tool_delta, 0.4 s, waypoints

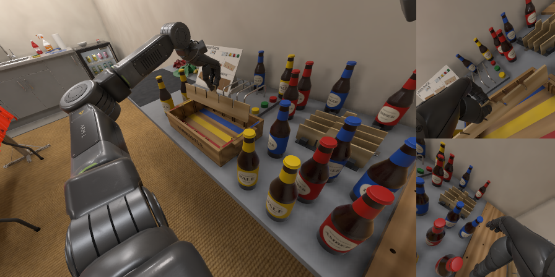R 279 187 141, 0 100 0, 81 0 59, 96, tips 15 -12 123, 21 106 124, 4 106 125, -13 107 122, -28 104 102. L -18 270 617, 0 100 0, -78 0 -63, 0, tips 15 -41 123, 19 -55 125, 5 -54 125, -12 -49 122, -28 -51 109. Base. Head 54 35. Camera 1270, -9 65 75, 99 14 0

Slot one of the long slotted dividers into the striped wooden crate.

R500500500500500500500 L502500514512502510500t504475488i501517492m500510496r500500500l500500500 B500500500
